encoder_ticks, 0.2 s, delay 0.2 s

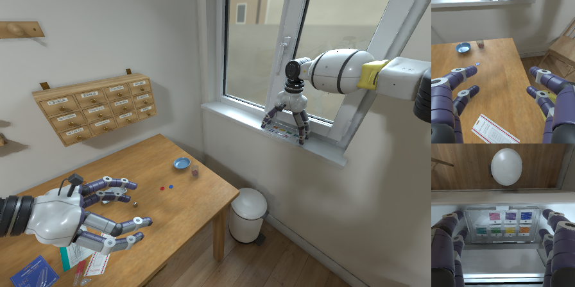R joints 111 34 -123 57 -69 81 161, 917 -540 136, 5 -7 -100, 81 58 0, 202, tips 30 -117 235, 29 116 235, -29 116 235, -29 -117 235. L joints 120 74 -127 141 -92 27 -89, 522 197 146, 34 -71 -61, -90 -43 0, 136, tips 29 81 235, 29 -80 235, -29 -80 235, -29 81 235. Torso joints 505. Camera 159 -15 645, 80 -13 -59, -17 -99 0
3306,2436,653,2693,1261,2969,3884,202,30,-117,235,29,116,235,-29,116,235,-29,-117,235,3412,2894,603,3657,1000,2352,1031,136,29,81,235,29,-80,235,-29,-80,235,-29,81,235,505

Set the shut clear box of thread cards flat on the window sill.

3312,2435,654,2692,1262,2976,3883,202,30,-117,235,29,117,235,-29,117,235,-29,-117,235,3412,2895,603,3657,1000,2352,1031,136,29,80,235,29,-80,234,-29,-80,235,-29,80,235,505
